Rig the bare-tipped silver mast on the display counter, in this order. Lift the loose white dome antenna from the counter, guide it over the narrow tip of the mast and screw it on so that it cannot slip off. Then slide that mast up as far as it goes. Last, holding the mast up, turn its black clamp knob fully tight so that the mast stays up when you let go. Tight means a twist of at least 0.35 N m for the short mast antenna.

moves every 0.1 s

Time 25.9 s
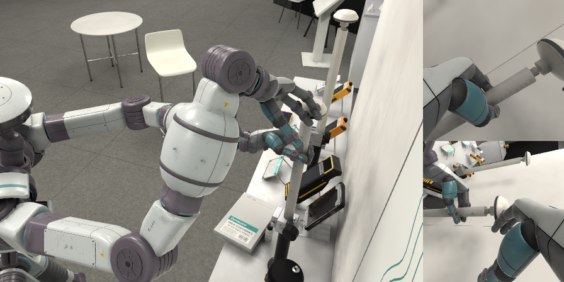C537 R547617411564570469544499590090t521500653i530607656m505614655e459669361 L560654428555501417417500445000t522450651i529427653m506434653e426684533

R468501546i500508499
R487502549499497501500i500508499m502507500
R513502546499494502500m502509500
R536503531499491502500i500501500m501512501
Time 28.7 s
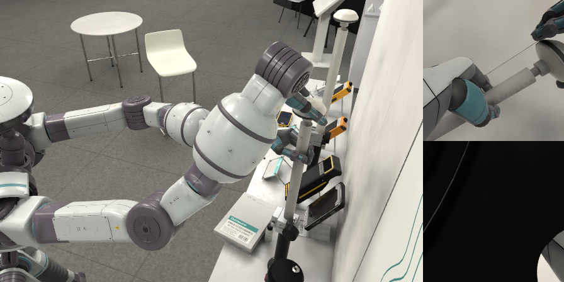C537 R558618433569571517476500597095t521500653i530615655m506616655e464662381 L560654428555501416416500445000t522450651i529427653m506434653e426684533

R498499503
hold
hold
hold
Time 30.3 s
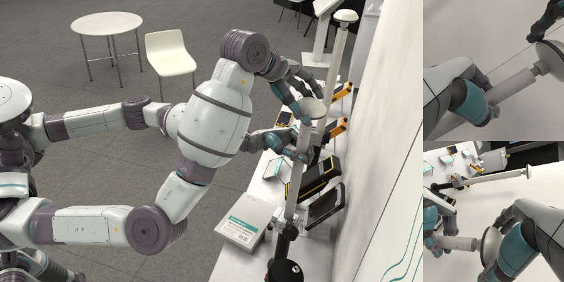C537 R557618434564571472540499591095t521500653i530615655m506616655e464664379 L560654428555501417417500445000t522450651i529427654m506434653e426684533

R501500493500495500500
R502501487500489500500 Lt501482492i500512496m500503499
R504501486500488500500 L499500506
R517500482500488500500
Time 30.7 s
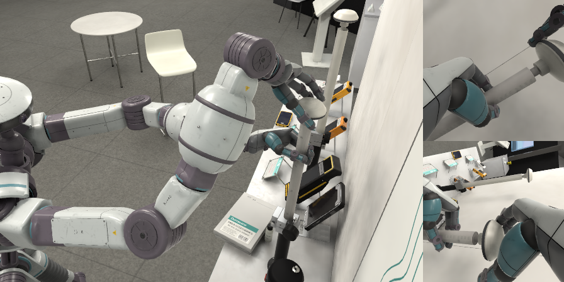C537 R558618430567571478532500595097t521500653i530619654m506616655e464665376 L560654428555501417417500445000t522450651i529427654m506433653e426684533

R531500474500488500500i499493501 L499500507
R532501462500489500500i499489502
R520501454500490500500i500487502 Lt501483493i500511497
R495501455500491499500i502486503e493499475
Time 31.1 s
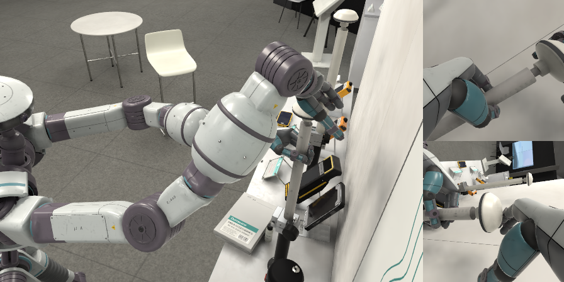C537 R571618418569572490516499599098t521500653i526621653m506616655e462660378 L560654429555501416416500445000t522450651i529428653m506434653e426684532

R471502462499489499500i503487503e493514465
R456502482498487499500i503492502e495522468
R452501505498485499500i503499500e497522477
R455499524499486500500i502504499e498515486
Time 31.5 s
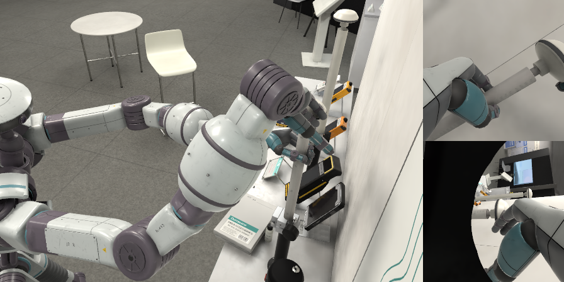C537 R556618408571570501500499600089t521500653i529608656m504611655e460667365 L560655428555501417417500445000t522450651i529427654m506434653e426684533

R462500533499487501500i501507499
R484501541498488501500m502509500
R508503546498488501500m502510500
R531503543499490502500m501517501
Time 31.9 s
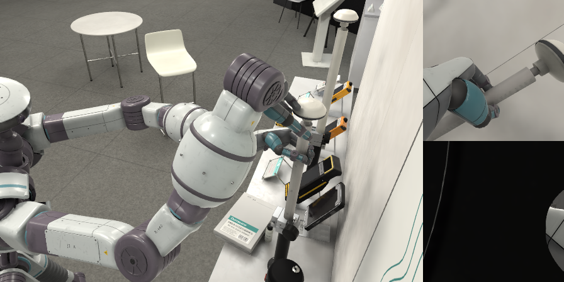C537 R547617419571570511486499599086t521501653i530614655m506600652e461669367 L560654428555501417417500445000t522449651i529426654m506434653e426684532

R543506538499492502500i500501500m500527504
R536510534m499535506 L500500507t502486495i500515495m501505498
R521515531m499526503
R504503515m499500500
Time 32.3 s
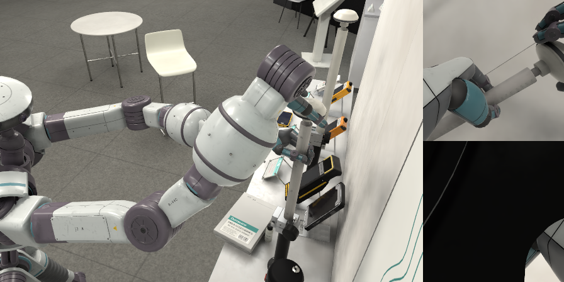C537 R558618432568571519475498597100t521501653i530617655m507624654e464663380 L560655429555500416416499445000t523450651i530427654m506434653e426684532

Rm499491500 Li500510497m500502499
R494496499499500499500m500488500 Lt501480492i500508497
Rm500493500 L498499506
Lt501483493i499512496m500503498
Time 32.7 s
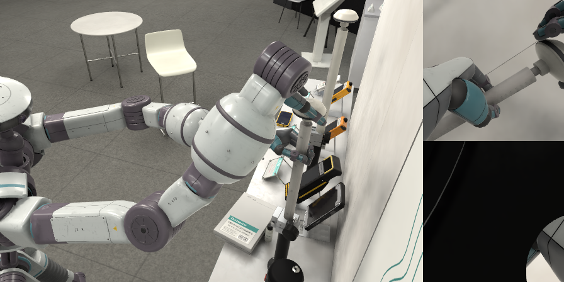C537 R557617433569571517476499597096t521500653i530616655m506618654e464662380 L560655428555501417417500445000t523450651i530427654m506434653e426684532

R500500504500500500500
hold
Rt500503500i500497500m500496500
Rt500507500i500494500m500493500
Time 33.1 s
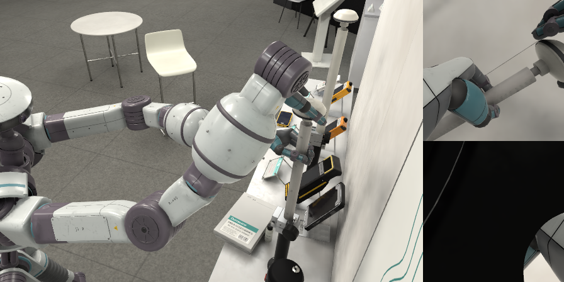C537 R557618434569571517476499597095t521500653i530616655m506616654e464662381 L560655428555501417417500445000t522449651i529427654m506434653e426684532

Rt500510500i500491500m500490500
Rt500511500i500490500m500489500
Rt500511500i500489500m500489500
Rt500499500i500501500m500494500
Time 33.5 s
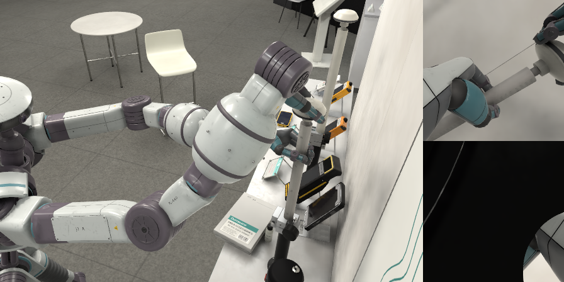C537 R557618434569571517476499597075t521509653i530607655m506603654e464662381 L560655428555501417417500445000t522450651i529427654m506434653e426684532

Rt501508500i500495500m500501500
Rt501519499i499488499m500499499
R499500502t502527498i499483499m500496499
hold
R498499503500503500500t502528497i500480498m500492499
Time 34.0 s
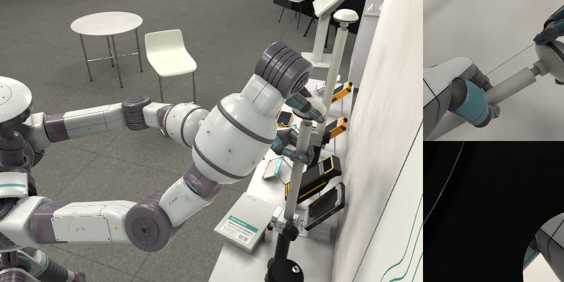C537 R558618433569571517476500597072t521511653i530607655m506601654e464662380 L560655428555501417417500445000t522450651i529427654m506434653e426684532

R498499504500508500500
R498499505500513500500t503528497
R499499505500517500500t504528497
R499499505499518500500
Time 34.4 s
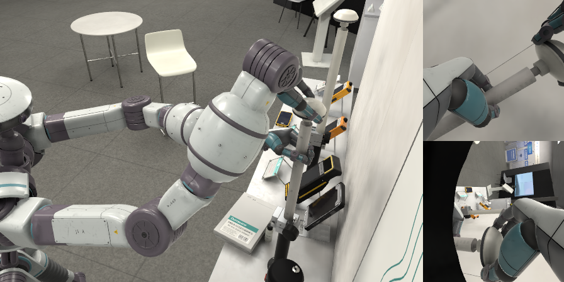C537 R558618434570571504495499600071t519511653i532606654m505599654e464665379 L560655428555501417417500445000t522450651i529427654m506434653e426684532

R499498505499518499500 Lt501482493i500511497m500502500
R499498505499519499500e499500495
R499498505500519500500t505529497i497481499m501496500e499498497
R499498505500519500500e499497499
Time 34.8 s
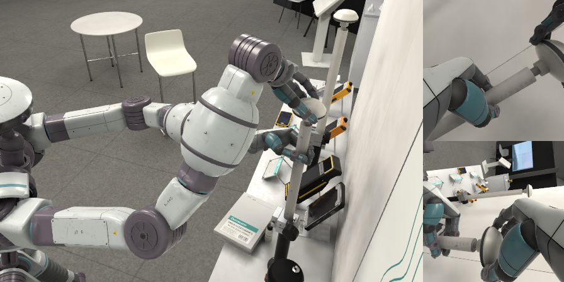C537 R558618434569571488519499598071t518511653i532605654m506598654e464665377 L560655428555501417417500445000t522450651i529427654m506434654e426685533

R499498505499518500500
R498497505499518500500t508528497
R497497505499517500500
R498498504499514499500t512527497m500494499
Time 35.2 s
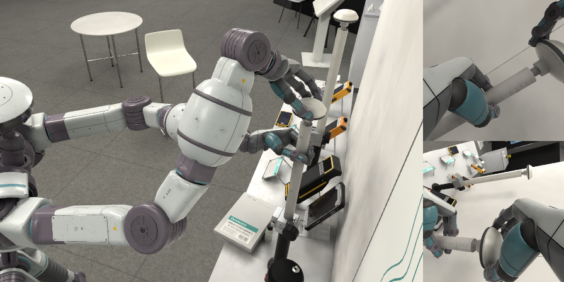C537 R557618434565571474538500593068t514513653i532605655m506599654e464664378 L560655428555501417417500445000t522450651i529427654m506434654e426685532

R499499502500508499500
Rt515525497i496481498
hold
Rt517525497m500495499
Rt509513500i498490500m500498500
Rt499500500i500499500m501500500
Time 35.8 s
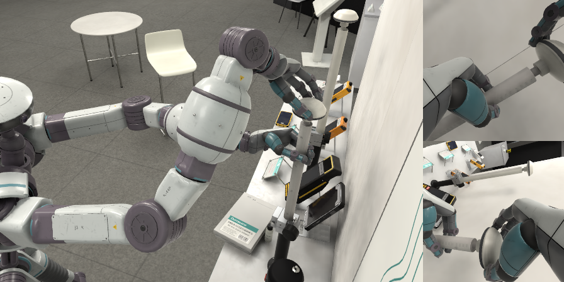C537 R557618434564571470541501591067t515514653i532605655m506598654e464663379 L560655428555501417417500445000t522450651i529427654m506434654e426685532

Rt500499500i500501500m500501500
Rt500499500m500501500
Rt501499500i499500500m500501500
Rt501499500i499500500m500501500
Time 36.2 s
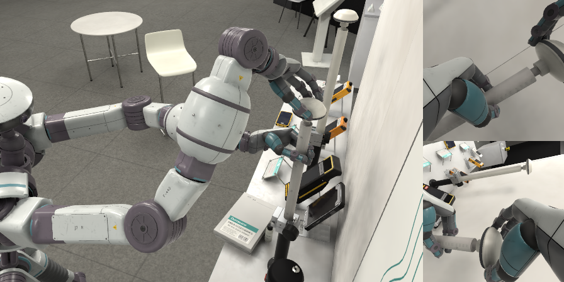C537 R557618434564571470543500590071t513512653i533607655m506600654e464663379 L560655428555501417417500445000t522450651i529427654m506434654e426685532

Rt502494500i499504500m500505500
R500499502t505490500i498508500m500512500
Rt506488500i498512500m500514500
Rt505492500i498509500m500511500
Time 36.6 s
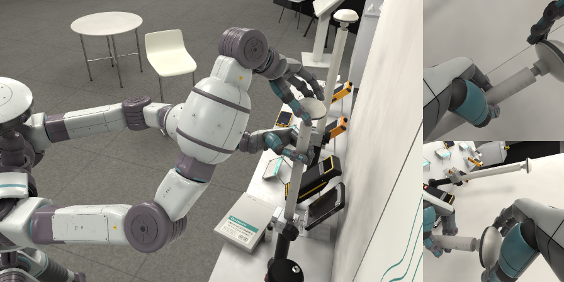C537 R558618434564571469544500590089t518504653i531615655m506611654e464663379 L560655428555501417417500445000t522450651i529427654m506434654e426685533

Ri499503500m500505500
Rt502500500i500498500
R495495504i500496500
R488487507
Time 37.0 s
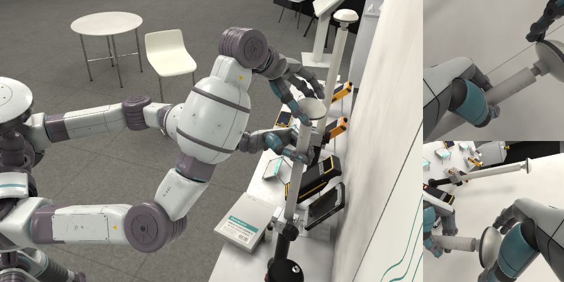C537 R557617434564571469544500590096t521500653i530617655m506615654e464663379 L560655428555501417417500445000t522450651i529427654m506434654e426685533

R478476510 Lt501481492i500511496m500502498
R469467511498500500500
R465474500495500499500
R467492479491499497500
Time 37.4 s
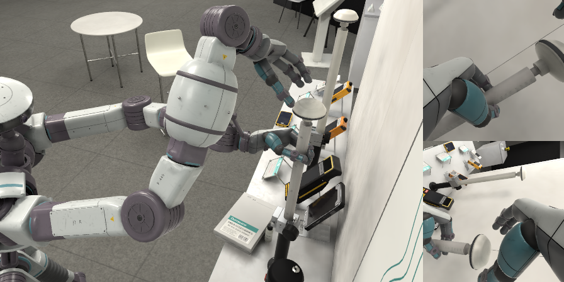C537 R548607437564570468544501590095t521501653i530616655m506615654e462656381 L560655428555501417417500445000t522449651i530427654m506434653e426685532

R473510459488499495500
R478519451487499495500e489520450 L499499506
R480524452486498496500 L499498507
R481527456486497496500 L499495508
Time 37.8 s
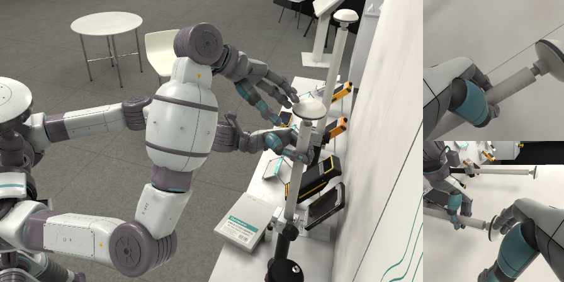C537 R536612417570557457542514589095t521501653i530616655m506616654e458664362 L560655428555501417417500445000t522449651i530427654m506434653e426685533

R483534462486495495500 L499492508e499493503
R486540468486491494500 L499487508e498489503
R489545476487488494500 L499483507e498485502
R492547484488486495500 L499483508e497482502
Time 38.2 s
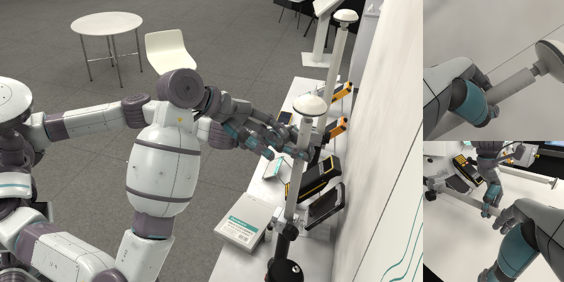C537 R531627403580541457534528590095t521501653i530616655m506616654e449678340 L560651428555500417417500445000t521449650i529427654m506434653e425681532

R494548491489485495500 L499485508e497480503
R496547496490484495500 L499483508e496478502
R497548498490483495500 L499485508e497481502
R498546499490483495500 L499482508e497483501
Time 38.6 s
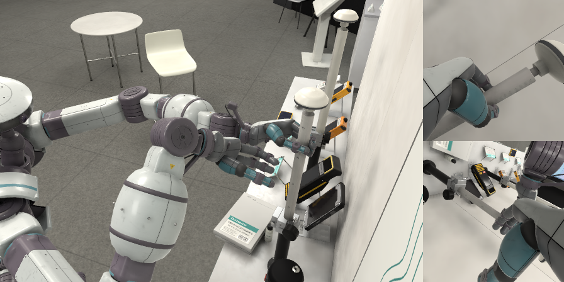C537 R530646400591528470517540590095t521501653i530616655m506616654e435689323 L560646428555500416416499445000t521449650i529427654m506434653e424674532

R498548500490483495500 L499485508e497487501
R499547501491482495500 L499483508e497487500
R499547501491482495500 L499484508e497488500
R499548500491482495500 L499485508t503481492i500510498m500501500e498488500
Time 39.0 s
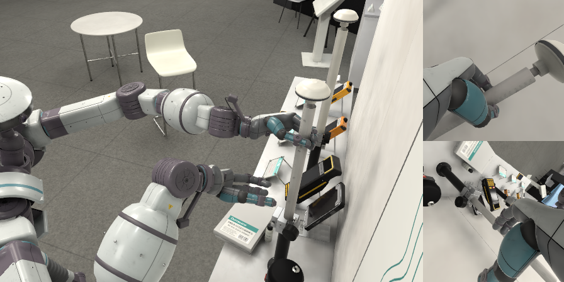C537 R530663401597519487502550587095t521501653i530616655m506616654e418692309 L560641428555500417417499445000t521449650i529427654m506434653e424669531

R499547500491482495500 L499484508e497488501
R500546500490482495500 L499483508e497488500
R501545501490483495500 L499483508e497488500
R502545502490483495500 L499483508e497488500
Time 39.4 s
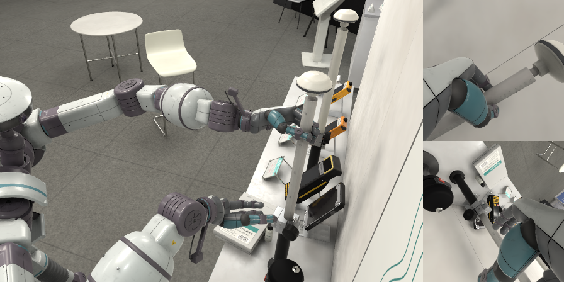C537 R530681401599511509486562577095t521501653i530616655m506616654e405691302 L560636428555500417417499445000t521449650i530426655m506433653e423665529

R503545502490483495500 L500485508e497489500
R504543502489483495500 L499484508e498488499
R507540504489484496500 L499483508e497488499
R511537506488484496500 L500483508e497489499
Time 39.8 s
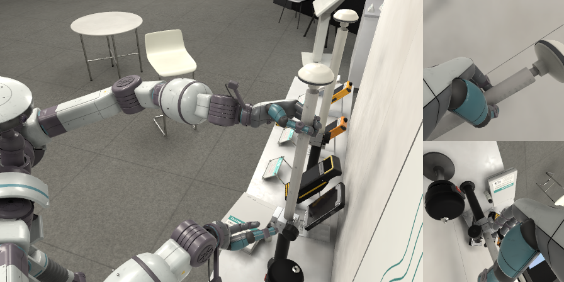C537 R532702402594507534473575561095t521501653i530616655m506616654e402690300 L560630428555500417417499445000t521449650i530426655m506433653e422661528

R516535510487485497500 L500484508e496488499
R520532512485486497500 L499485508
R521525512486488497500 L500483508
R518523511488490497500 L500487508t504481492i500512496
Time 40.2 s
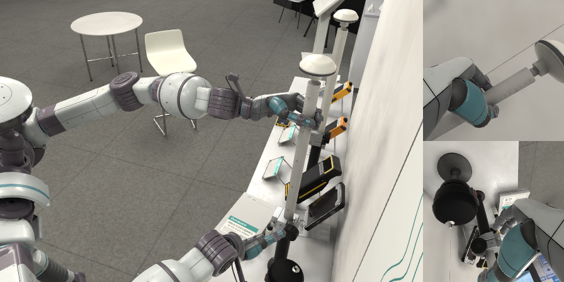C537 R539715407585511551466586539095t521501653i530616655m506616654e411695305 L560624428555500417417499445000t521449650i530426655m506434653e421657526

R514517509490493497500 L499489507
R510512506492495498500 L499490508
R506507505495497499500
L498493509t507481492m500504498
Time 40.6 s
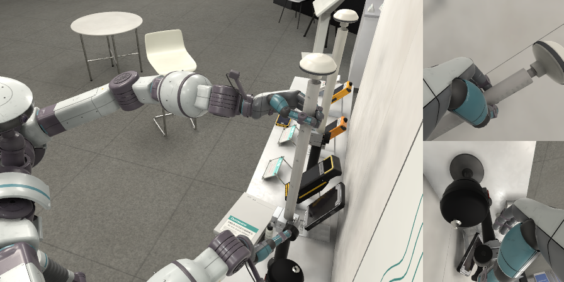C537 R544721409581514557466590526095t521501653i530616655m506616654e418699309 L560623428555501417417499445000t519448650i530427654m506434653e421657525

hold
hold
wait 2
R498498503
hold
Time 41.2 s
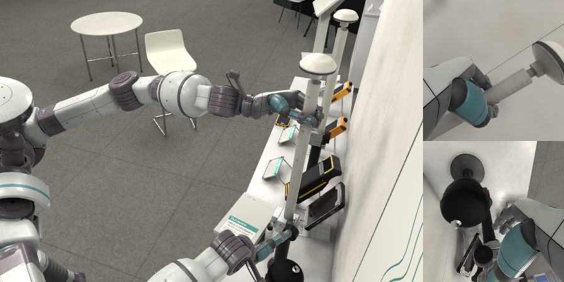C537 R544722409581514557466590526095t521501653i530616655m506616654e418699309 L560623428555500417417499445000t520448650i530427654m506436652e421657525

hold
hold
R507500507t500505500i500496500m500496500
R514500511t500509500i500493500m500493500
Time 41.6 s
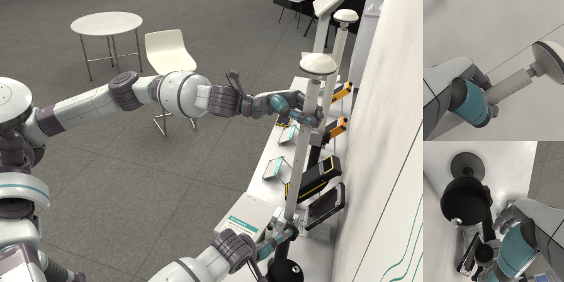C537 R546722411581514557466590526091t521503653i530614655m506614654e419699310 L560623428555500417417499445000t520448650i530427654m506435652e421657525

R519501515499500500500t500512500i500490500m500490500 Lt504486495i499513495
R517501515t500512500i500489500m500489500 L498494510
R513502512t500510500i500489500m500489500
R508501508t500504500i500495500m500495500
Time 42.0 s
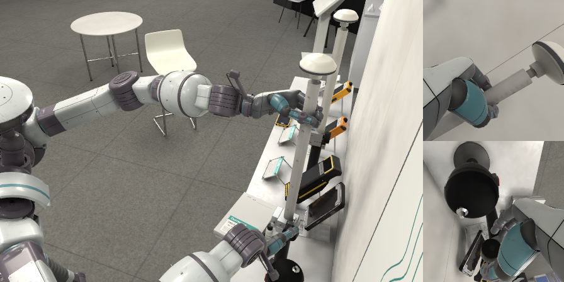C537 R553723415581515557466591525064t521516653i530601655m506601654e426703315 L560623428555501416416499445000t520449650i529429653m506436652e421656525

Rt500503500i500495500m500495500 Li500510497
Rt500501500i500498500m500499500
Rt500509500i500493500m500496500
Rt500501500i500499500m500499500
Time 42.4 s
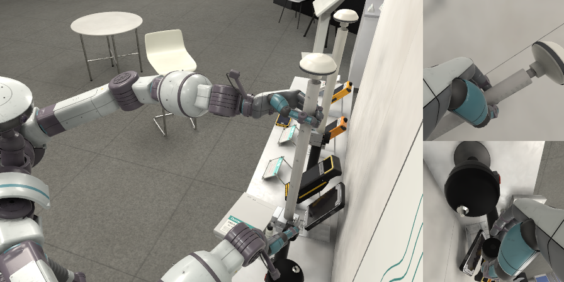C537 R554723415581515557466591525056t521521653i530596655m506597654e427703316 L560623428555501416416500445000t520449650i529429653m506436652e421656525

Rt500505500i500496500m500497500
Rt500499500
Rt500504500i500494500m500495500
Rt500506500i500492500m500492500
Rt500510500i500490500m500490500
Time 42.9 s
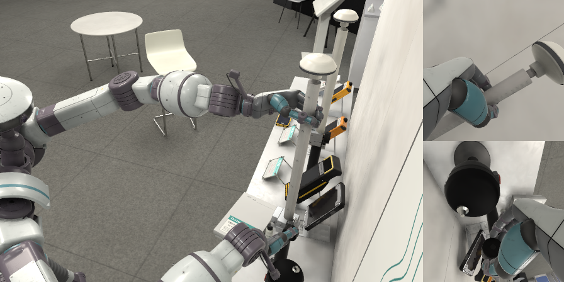C537 R554723415581515557466591525047t521524653i530591655m506592654e427703316 L560623428555501416416500445000t520449650i529429653m506436652e421656525

Rt500503500i500499500m500497500
Rt500505499i500495498m500501499
Rt501513497i500490497m500499498
R499498503501500501500t502519495i500485496m500495498
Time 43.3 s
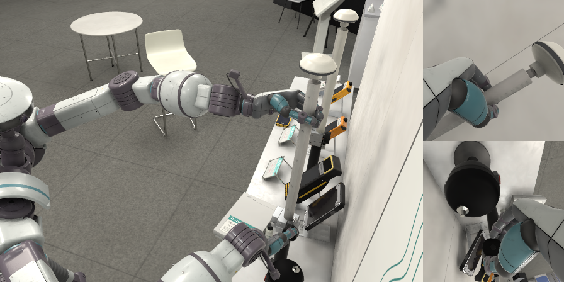C537 R554723415581515557466591525039t521529652i530589654m506589653e427703316 L560623428555501416416500445000t520449650i529429653m506436652e421656525

R499497502504500505500
R499497502507500509500t502519495i499482496m500493499
R499498502509500512500e505499504
R499498502510500514500t503519496
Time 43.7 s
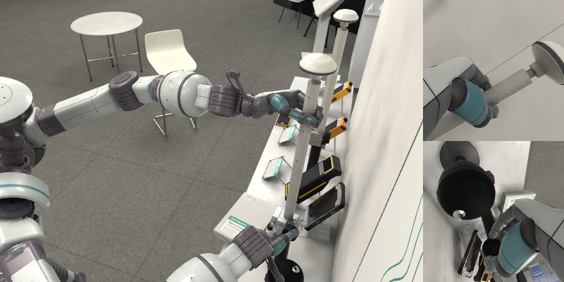C537 R554723415579519558456584533038t520530652i531588654m506588654e429704317 L560623428555501416416500445000t520449650i529429653m506436652e421656525

R499497502511500514500
R499497503511500514500
R499497503511499514500
R499497503511499515500
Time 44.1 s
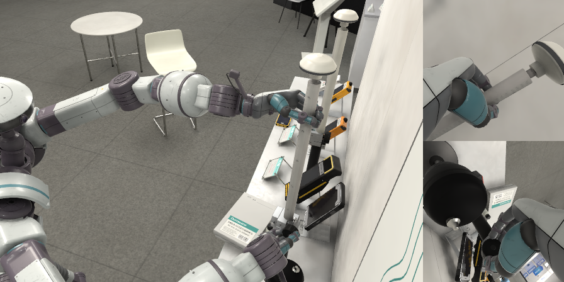C537 R554723415574527562438564546037t521529653i531587654m506587654e432705320 L560623428555501417417500445000t520449650i529429653m506436652e421656525

R499497503511500515500
R499497503511500514500
R499497503511500514500t504521495
R499497503512500514500
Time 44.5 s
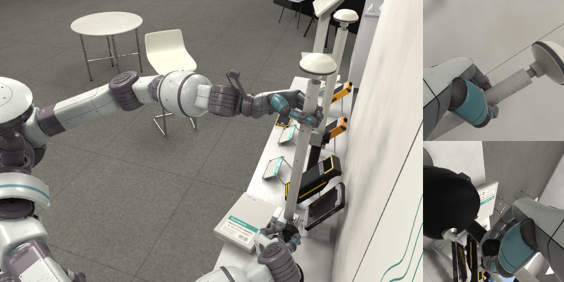C537 R554723415567532567427542554037t521529653i531586654m506586654e435707324 L560623428555501417417500445000t520449650i529429653m506436652e421657525

R499498503512500514500e507504508
R499498503511500514500
R500498504511500514500 Lt504484494i501510497m501501499
R499498504511500515500t503517496i499488497m500497499e507516511
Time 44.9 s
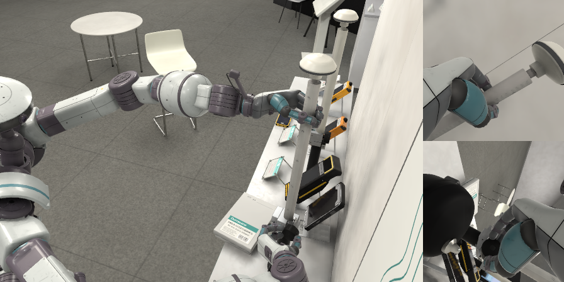C537 R554722415560534572421517559037t521529653i531586654m506586654e438709327 L560623428555501417417499445000t520449650i530429653m506436652e421656525

R499498504510500514500t503512498i499492499m500499500e507520512
R500499505509500512500t502508499i499497500m500501500e506519512
R500500506508501510500t501502500i499503501e505518511
R501500507507501508500e505517511
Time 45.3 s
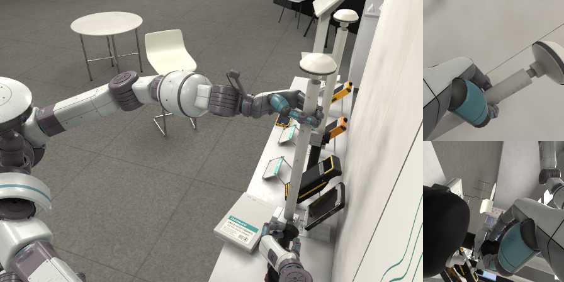C537 R554722414555535576420495560033t523531653i530582654m506587654e441717331 L560623428555501417417499445000t520448650i530428654m507436652e421656525

R500500508504500505500m500499500e504512508
R500500507502500502500t499501499i500501500m500501500
Rt499501500
hold
hold
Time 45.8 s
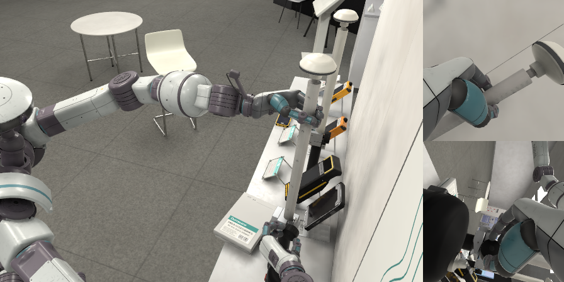C537 R554722414554534577420491560035t522531653i530583654m506588654e441719333 L560623428555501417417499445000t520448650i530428654m507436652e421657525

R500500507t499498500i500504500m500502500
Rt499492501i500510501m500506501
Rt499489501i500514501m500509501
Rt499489501i500512501
Ri500506500
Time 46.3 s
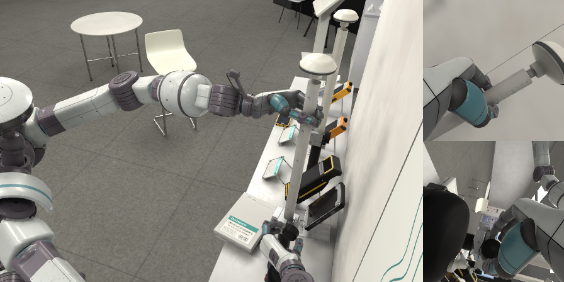C537 R554722415554534577420491560054t521521654i530596654m506596655e442720333 L560623428555501416416499445000t520449650i530429654m507436652e421656525

Rt500497500
hold
R498499502499500499500t500501500
R498499503496500495500e499501499
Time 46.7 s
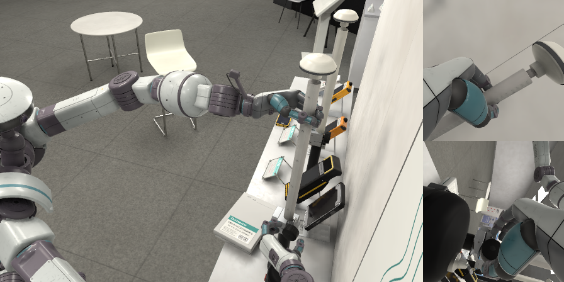C537 R554723415554534577420492560059t521518654i530597654m506597655e442720333 L560623428555501417417499445000t520449650i530429654m507436652e421656525

R498498503492500490500e498503498
R498498503490500487500
R497498503489500486500
R497497502488500485500
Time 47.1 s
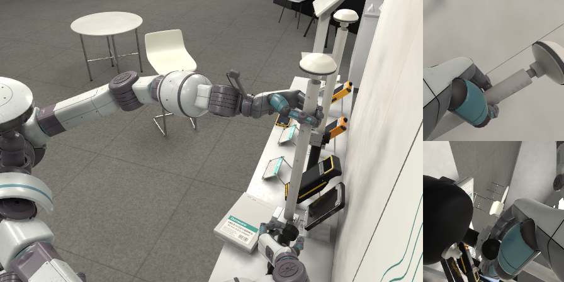C537 R554723415561534572421516559058t521519654i530597654m506597655e440720331 L560623428555501417417499445000t520449650i530428654m507436652e421657525

R497498502488500484500
R497498503488500484500
R497498503488500485500
R498498502488500485500
